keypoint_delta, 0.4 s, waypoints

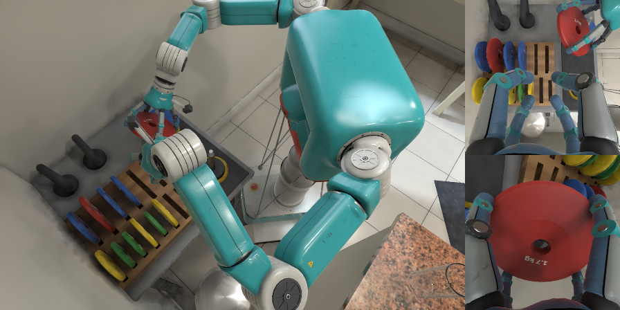R -229 719 483, -38 82 -42, -83 -51 -25, 126, tips 0 -77 121, 75 0 122, 0 73 122, -75 0 121. L -170 582 298, -43 82 39, 4 -41 91, 35, tips 0 24 124, 24 0 123, 0 -24 123, -24 0 123. Base. Camera 1670, 2 88 47, 100 -2 0

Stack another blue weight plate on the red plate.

R459495545574485586557592552t500530507i452500505m500454504r545500506 L405629489500500499501500499i500500500m500500500r500500500 B500500500
